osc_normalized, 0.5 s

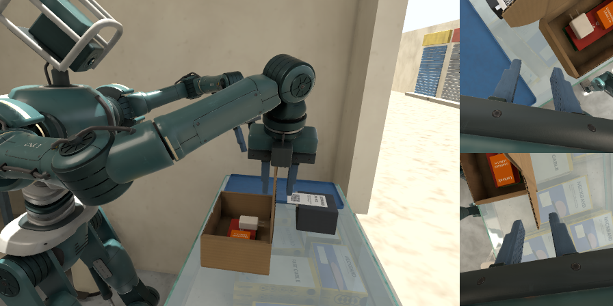R 588 -179 244, 0 28 -96, 100 0 0, 34. L 506 185 215, 33 -23 -92, -71 -70 -8, 40. Base. Camera 569 -691 466, -14 94 -30, 99 15 3

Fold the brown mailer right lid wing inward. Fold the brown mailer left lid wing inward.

[0.000, 0.000, 0.000, 0.000, 0.000, 0.000, 0.39, 0.175, 0.006, 0.109, 0.062, 0.083, -0.557, 0.32, 0.000, 0.000, 0.000]
